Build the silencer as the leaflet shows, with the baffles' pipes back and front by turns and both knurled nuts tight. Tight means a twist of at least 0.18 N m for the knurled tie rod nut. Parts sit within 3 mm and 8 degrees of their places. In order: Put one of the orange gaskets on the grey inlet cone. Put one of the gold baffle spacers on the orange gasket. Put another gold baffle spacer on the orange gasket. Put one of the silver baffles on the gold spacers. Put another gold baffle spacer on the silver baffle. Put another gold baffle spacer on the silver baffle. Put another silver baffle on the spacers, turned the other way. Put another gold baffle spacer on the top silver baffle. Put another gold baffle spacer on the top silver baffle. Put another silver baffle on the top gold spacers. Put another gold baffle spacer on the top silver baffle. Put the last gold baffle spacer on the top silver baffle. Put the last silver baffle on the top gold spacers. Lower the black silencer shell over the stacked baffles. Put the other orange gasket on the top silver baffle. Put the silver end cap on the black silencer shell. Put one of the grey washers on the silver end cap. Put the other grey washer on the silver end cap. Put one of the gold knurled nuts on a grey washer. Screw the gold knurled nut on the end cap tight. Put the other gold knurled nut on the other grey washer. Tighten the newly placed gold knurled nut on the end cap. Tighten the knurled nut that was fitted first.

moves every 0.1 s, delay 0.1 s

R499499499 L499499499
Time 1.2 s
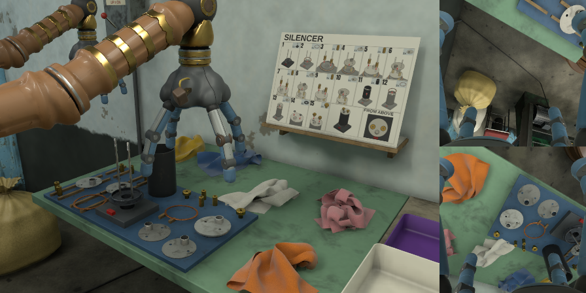C520 R488569428500600500442500581195t500390679i609500679m500609679r391500679e414534363 L390568577500600499558499419196t500610679i610500679m500390679r390500679e331532498

B502497503
B508488510
B515477520
B522467528
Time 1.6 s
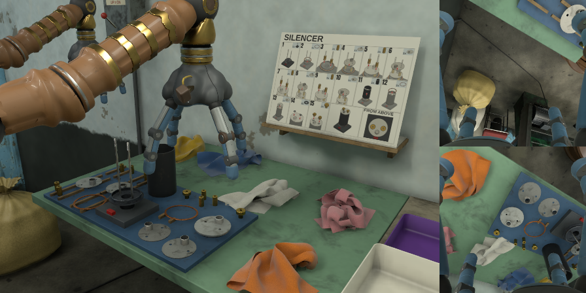C520 R490568431501600500440500580195t500390679i609500679m500609679r391500679e417533363 L389568578501600499560499420196t500610679i610500679m500390679r390500679e332532497

B528459535
B533453541
B535450544
B535450544
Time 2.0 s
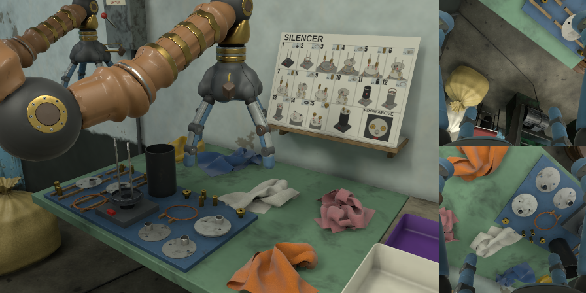C520 R505569442500600500433500574195t500390679i609500679m500609679r391500679e439533369 L390568579500600499567499426196t500610679i610500679m500390679r390500679e341532494

B533452543
B530457539
B525464532
B518473523
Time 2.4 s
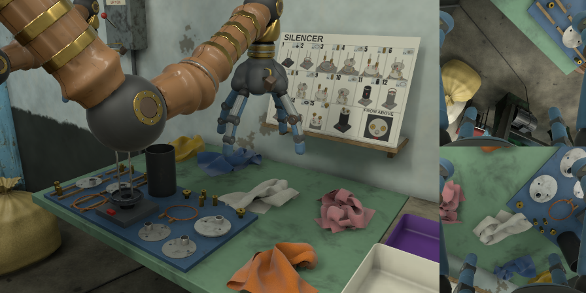C520 R523569462500600500423500564195t500390679i609500679m500609679r391500679e465533379 L390568581500600499577499436196t500610679i610500679m500390679r390500679e351532490

B511483514
hold
hold
hold
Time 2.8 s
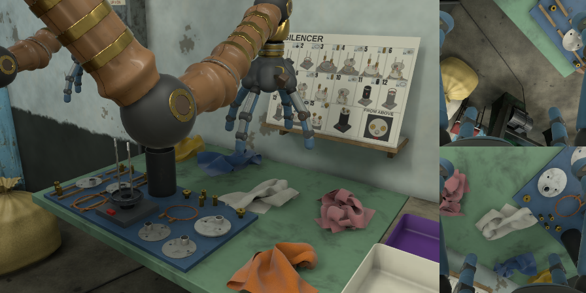C520 R527569467500600500421500561195t500390679i609500679m500609679r391500679e475534383 L390568582500600499579499439196t500610679i610500679m500390679r390500679e356532489

hold
L502500500
R502501500
hold
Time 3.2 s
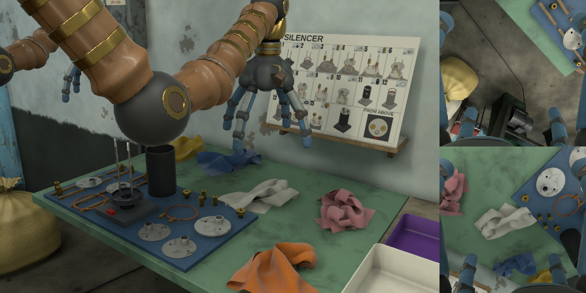C520 R526569467500600500421500561195t500390679i609500679m500609679r391500679e475533383 L389568582501600499579499439196t500610679i610500679m500390679r390500679e356532489

hold
hold
hold
Ri501500500r499500500
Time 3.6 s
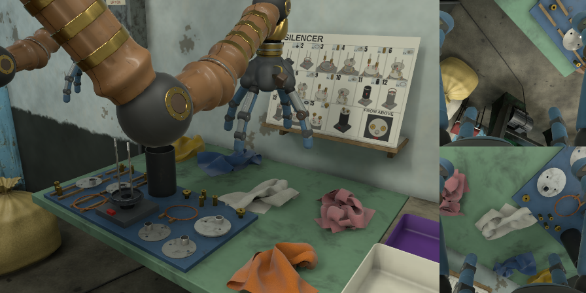C520 R526569467500600500421500561195t500390679i609500679m500609679r391500679e475533383 L390568582500600499579499439196t500610679i610500679m500390679r390500679e356532489

Ri508500497r492500497
Ri521500490r479500490
Ri524500487r476500487
Ri522500486r478500486
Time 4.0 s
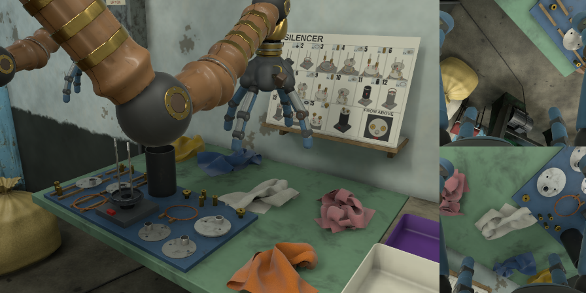C520 R526569467500600500421500561195t500390679i623500674m500609679r377500674e475533383 L390568582500600499579499439196t500610679i610500679m500390679r390500679e356532489

Ri516500489r484500489
Ri511500492r489500492
Ri507500494r493500494
Ri504500497r496500497
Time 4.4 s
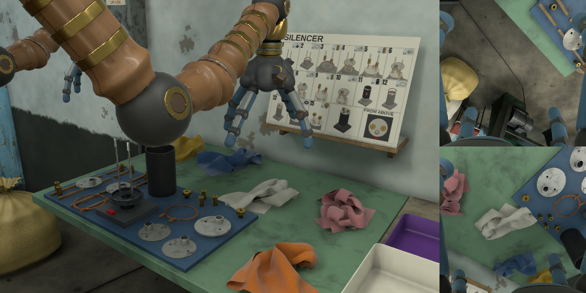C520 R526569467500600500421500561195t500390679i643500660m500609679r357500660e475533383 L390568582500600499579499439196t500610679i610500679m500390679r390500679e356532489

R498500499t500504500m500496500 L498501496500504500500e504499499
R494504500500502500500t500509500m500491500 L496505488500515500500e509504488
R489509501500503500500t500512500m500489500 L493509479500526500500e510508478
R485513501500504500500t500510500m500489500 L490512473500535500500e506511473
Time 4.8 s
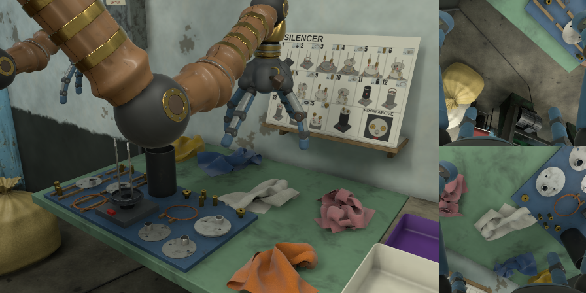C520 R525570467500600500422500563186t500397679i646500657m500603679r354500657e474534383 L389570579501600499569499427196t500610679i610500679m500390679r390500679e357533486

R482515500500505500500t500507500m500489500 L488514471500540500500e501513472
R479517500500506500500t500505500m500489500 L487515471500542500500e498513472
R479518501500506499500t500505500m500489500 L486515471500542501500e494513473
R479519502500506499500t500506500m500489500 L486515471500542501500e488513475
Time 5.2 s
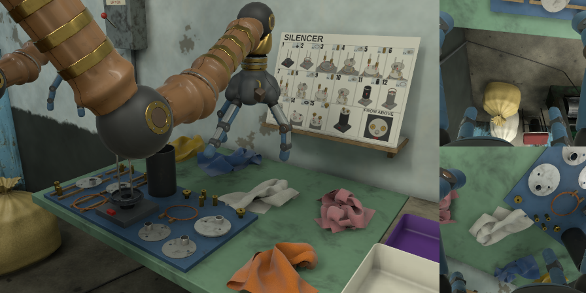C520 R517577468500600500428500569162t500407679i646500657m500589679r354500657e468538382 L384576566501600500515500401196t500610679i610500679m500390679r390500679e357540473

R479518502500507500500t500507500m500489500 L487516471499542501500e482513477
R479517501500507500500t500508500m500489500 L488516470499542500500e476513479
R478517501501506500500t500508500m500489500 L487516470499542500500e472513479
R478517501501506500500t500508500m500489500 L486516470500542500500e472511479
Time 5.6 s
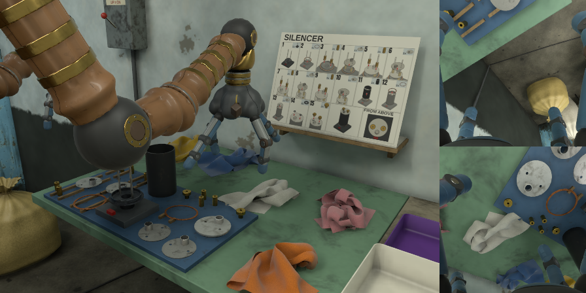C520 R508586469501600500435500576140t500416679i646500657m500576679r354500657e460542381 L379583553500600500452500412196t500610679i610500679m500390679r390500679e348546461

R479518501500506500500t500508500m500488500 L487516470500542500500
R479519502500506500500t500508500m500488500 L488516470499542500500
R479518503500506500500t500508500m500488500 L488515471499540500500
R479518503500506500500t500509500m500487500 L490512475500534500500
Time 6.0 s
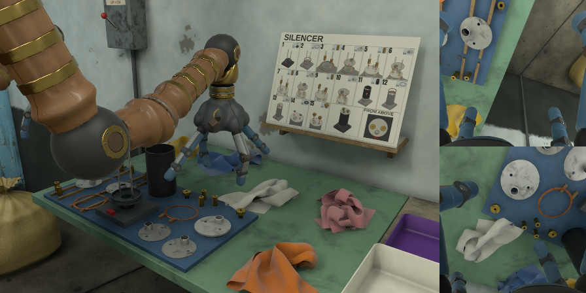C520 R500593470500600500442500581119t500425679i646500657m500564679r354500657e452545380 L374589542500600500412500452196t500610679i610500679m500390679r390500679e334551450

R480518502500506500500t500511500m500487500 L491509481500525500500
R479519501500506500500t500512500m500487497 L495504489499512500500
R479519501500506499500t500512500m500487491
R479519500500506499500t500513500m500488488
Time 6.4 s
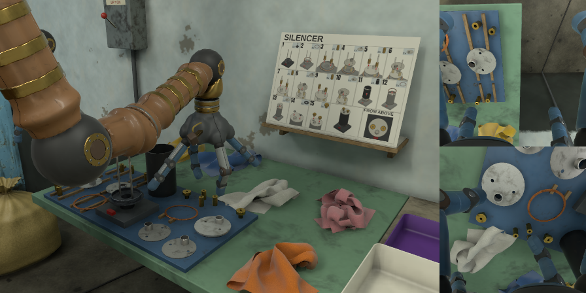C520 R490602471500600500451500587087t500440679i646500657m500546678r354500657e446547379 L370593533500600500401500489196t500610679i610500679m500390679r390500679e326553444

R480518500501506500500t500513499m500488487
R480517500501506500500t500513494m500489492 L500499499500500500500
R481517501500506500500t500513489m500489496
R482517500500505500500t500511488m500491499
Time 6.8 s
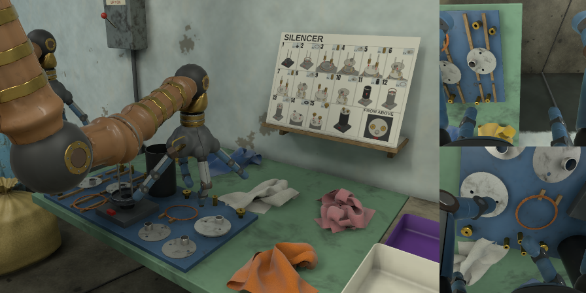C520 R482611471501600500459500591055t500457676i646500657m500531664r354500657e439549377 L370593534500600500401500489196t500610679i610500679m500390679r390500679e326552444

R487516500501504500500t500511489m500492499
R493515500t500510494m500494499
R497511500m500494499
R499505499500500500500t500505499m500496500
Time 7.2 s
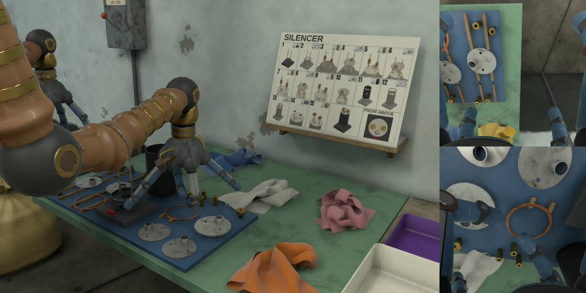C520 R477618472501600500463500593032t500471663i646500657m500522663r354500657e435550376 L370593534500600500401500489196t500610679i610500679m500390679r390500679e326552444

R499501499t500504500
Rt500504500
Rt500505500
Rt500505500 L499500499
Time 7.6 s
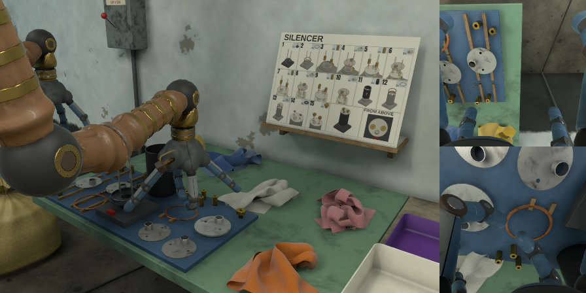C520 R477619472501600500464500593023t500476663i646500657m500519663r354500657e435550376 L370593534500600500401500489196t500610679i610500679m500390679r390500679e326552444

Rt500501499m500499499
R500499498t500502498i498500502m500495497r502500502
Rt500501500i499500500m500499500r501500500 L499499498
Rt500503499i499500501m500497498r501500501
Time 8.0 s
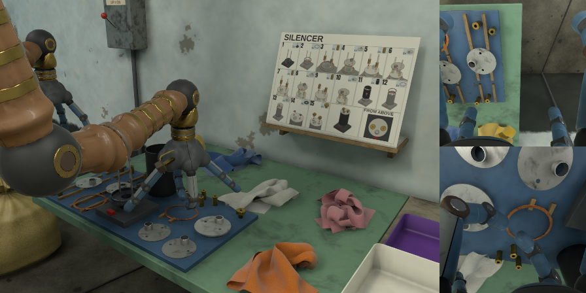C520 R477619472501600500464500593017t500479662i646500658m500516661r354500658e435550376 L370593534500600500401500489196t500610679i610500679m500390679r390500679e326552444

Rt500504498i496500503m500495497r504500503
Rt500501501i504500496m500503501r496500496
Ri503500497r497500497
R500509499m500505503
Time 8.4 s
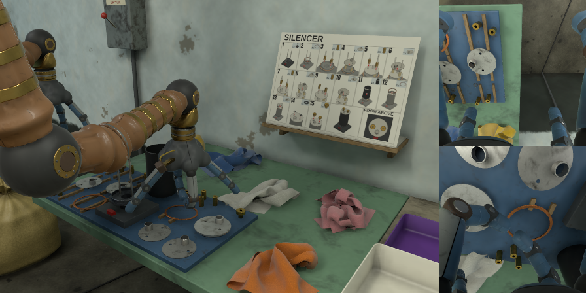C520 R477619472501600500463500593014t500482662i644500659m500515661r356500659e435550376 L370593533500600500401500489196t500610679i610500679m500390679r390500679e326552444

R499523500
R499529500
R499526499
R499516498
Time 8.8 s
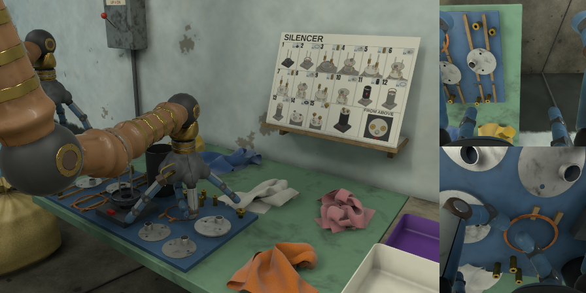C520 R477628472500600500463501593018t500481663i646500658m500519663r354500658e435550377 L370593533500600500401500489196t500610679i610500679m500390679r390500679e326552444

hold
hold
hold
Rt500501500m500499500
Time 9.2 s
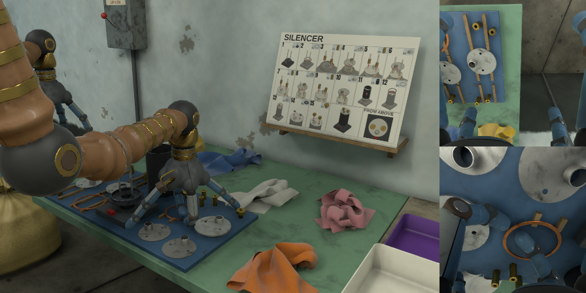C520 R477631472501600500463500593018t500481663i646500658m500519663r354500658e435550377 L370593533500600500401500489196t500610679i610500679m500390679r390500679e326552444

Rt500505500m500495500
hold
Rt500505500m500495500
Rt500505500m500495500
Rt500505500m500495500
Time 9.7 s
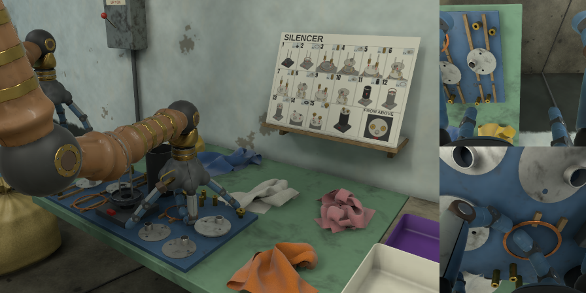C520 R477631472501600500463500593008t500486663i646500658m500514663r354500658e435550377 L370593533500600500401500489196t500610679i610500679m500390679r390500679e326552444

Rt500505500m500495500
Rt500505500m500495500
Rt500502499i499500501m500497498r501500501
Rt500503497i493500506m500494496r507500506
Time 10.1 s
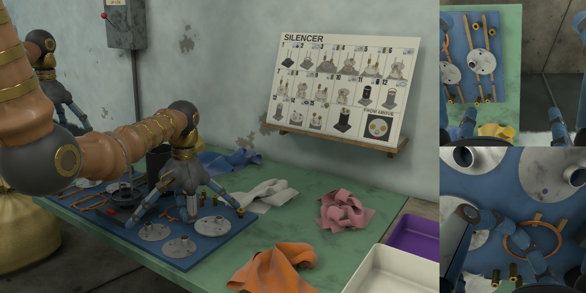C520 R477631472501600500463500593000t500492664i646500658m500509664r354500658e435550377 L370593533500600500401500489196t500610679i610500679m500390679r390500679e326552444

Rt500503496m500494495
Rt500504497i492500506r508500506
Ri492500506r508500506
Ri492500506r508500506
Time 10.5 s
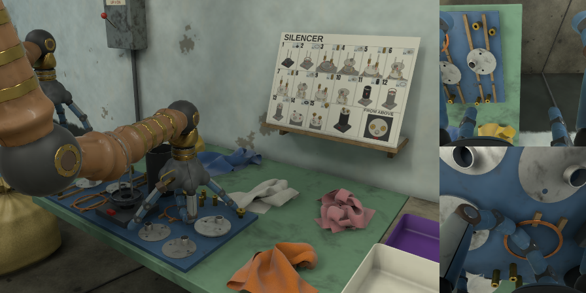C520 R477631472501600500463500593000t500492663i639500663m500509663r361500663e435550377 L370593533500600500401500489196t500610679i610500679m500390679r390500679e326552444

R499492499t500506495i492500505m500490493r508500505
R500482500t500507494i492500505m500489491r508500505
R500476499i492500505r508500505
R499474498t500507495i492500505r508500505
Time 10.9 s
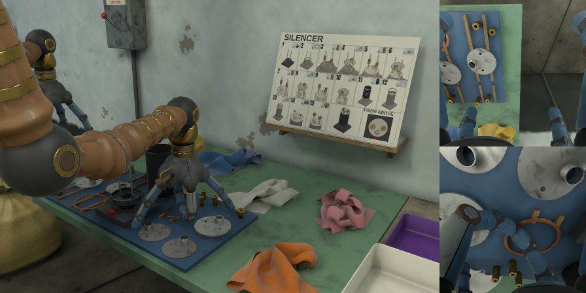C520 R477628472501600500463500593000t500492663i629500670m500509663r371500670e434550376 L370593533500600500401500489196t500610679i610500679m500390679r390500679e326552444

R499474498i492500504r508500504
R500474499
R500472498500502500500
R500468498501505499500t500505497i496500502m500488491r504500502
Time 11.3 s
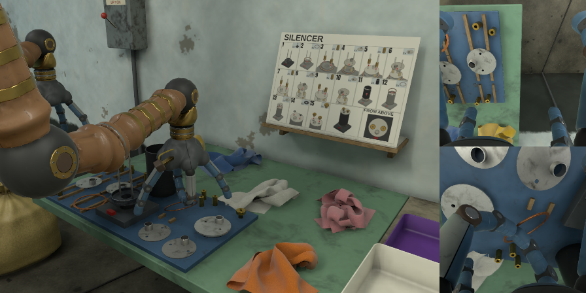C520 R476616472501600500464500593000t500494662i619500675m500509664r381500675e434550376 L370593533500600500401500489196t500610679i610500679m500390679r390500679e326552444

R500462498503510498500
R499456498504513497500
R498451498504515497500
R496449499505517498500
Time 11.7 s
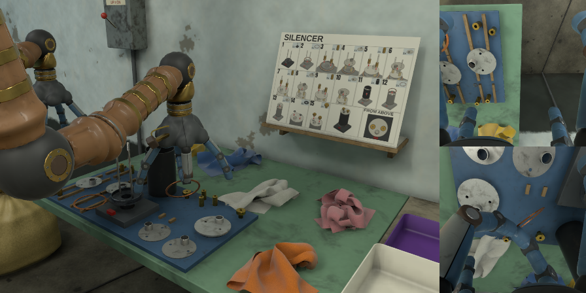C520 R477600471504600505476497597000t500494662i616500677m500509664r384500677e432551375 L370593533500600500401500489196t500610679i610500679m500390679r390500679e326552444

R493450500506518498500
R489452502506518498500t500504497m499488489
R490465502504513498500
R494482501502506499500
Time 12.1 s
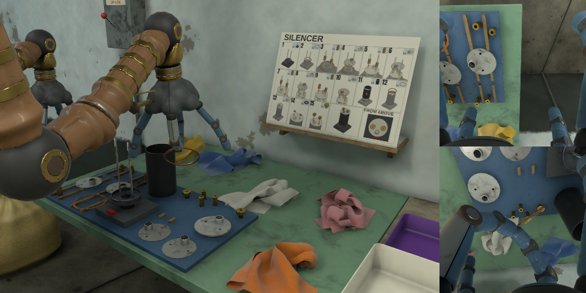C520 R474578472510599512502488599000t500494662i616500677m500509664r384500677e431551375 L370593533500600500401500489196t500610679i610500679m500390679r390500679e326552444

R496493500501503500500
R497495499501502500500
R496495499501502500500
R496495500501502500500t500503498m499487489
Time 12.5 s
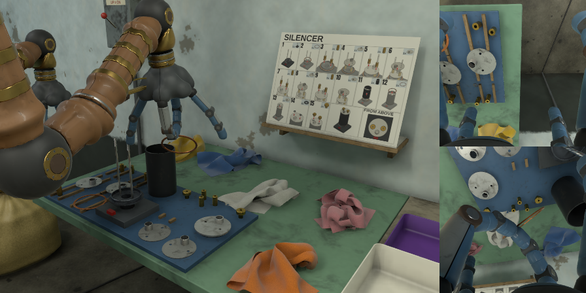C520 R472573472512598513509485599000t500494662i616500677m500509664r384500677e431551376 L370593533500600500401500489196t500610679i610500679m500390679r390500679e326552444

R496495500501502500500
R497494499501502500500
R497494499501502500500
R496495500501502500500
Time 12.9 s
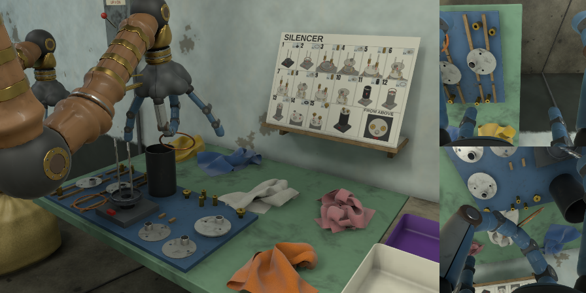C520 R470571473512598514512484598000t500494662i616500677m500509664r384500677e431551376 L370593533500600500401500489196t500610679i610500679m500390679r390500679e326552444

R496495500501502500500m499486488
R496494499501502500500
R497494499501503500500
R497493501501503500500e509499500
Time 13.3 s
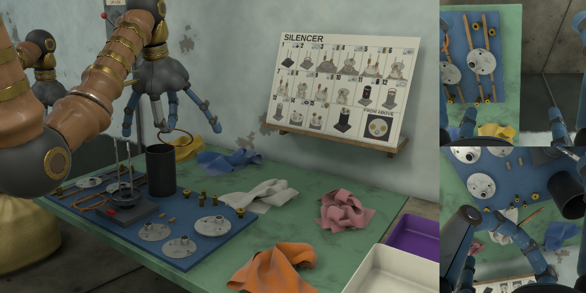C520 R469569473513598515515483597000t500494662i616500677m500509664r384500677e431551376 L370593533500600500401500489196t500610679i610500679m500390679r390500679e326552444

R497490504502502500500e518497499
R498491504502502500500t500502499m499486487e524496497
R497494500501502500500e526496494
R495498495500502500500e527496490
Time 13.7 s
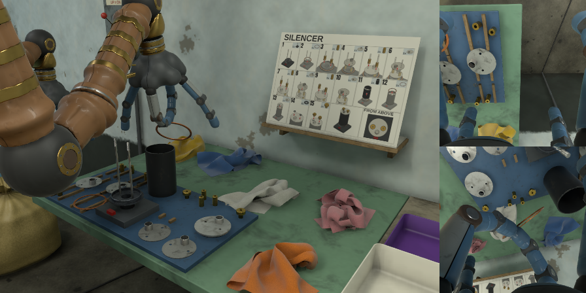C520 R468565474514598517519481596000t500494662i616500677m500509664r384500677e437550376 L370593533500600500401500489196t500610679i610500679m500390679r390500679e326552444

R486493496502506500500e533494489
R476485501505511500500e541489492
R467482503506513500500e544486498
R459484504507514501500t500501500i502500499m499491491r498500499e539485505
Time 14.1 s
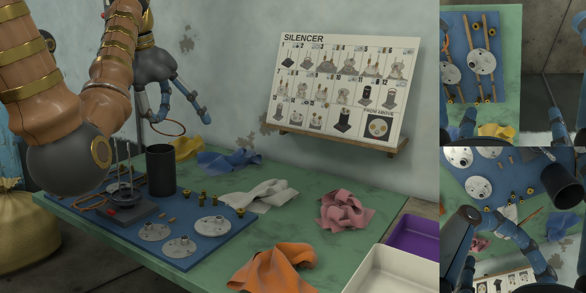C520 R462562474517597519529476593000t500494662i616500677m500508664r384500677e450547371 L370593533500600500401500489196t500610679i610500679m500390679r390500679e326553444

R452486505508515501500i508500496m500493493r492500496e536484512
R449487506508515501500i511500494m500493494r489500494e535480522
R451490507507513502500i511500494r489500494e532478529
R460495506506510502500e519485526
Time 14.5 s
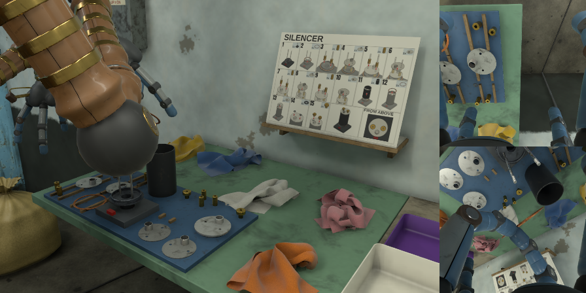C520 R443556477523594525549466581000t500494662i622500674m500507662r378500674e466540376 L370593533500600500401500489196t500610679i610500679m500390679r390500679e326553444

R472499504505507502500t500503497i504500497m500496497r496500497e506493517
R486500502t500504497i501500500m500495497r499500500e501498507
R496499500t500505496i498500501m500494496r502500501
Ri495500503m500493495r505500503
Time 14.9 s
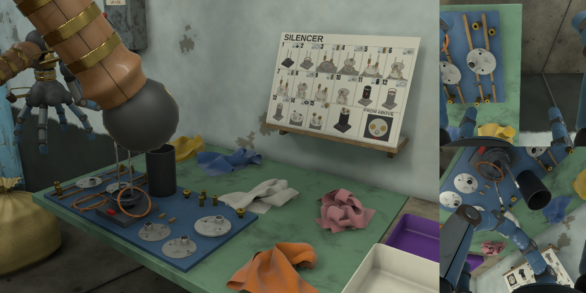C520 R431555479525593529558462572000t500493663i629500670m500507662r371500670e470536384 L370593534500600500401500489196t500610679i610500679m500390679r390500679e326553444

Rt500506495m500492494
R500501499501502501500i497500502r503500502
R500507499504510505500t500501497i505500497m500498496r494500497
R501512499508518508500t500494499i515500490m500506499r485500490
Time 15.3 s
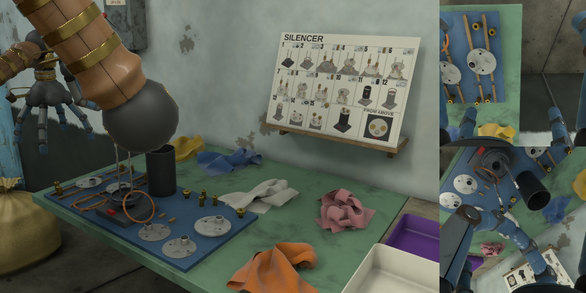C520 R431555479524593529559462571000t500493663i624500673m500507662r376500673e470536383 L370593533500600500401500489196t500610679i610500679m500390679r390500679e326553444

R502515498509522510500t500490500i516500489m500510501r484500489
R502516497509523511500i515500489r486500489e474516471
R502517498509524511500i510500492r490500492e477513472
R502517498509524511500e479510474
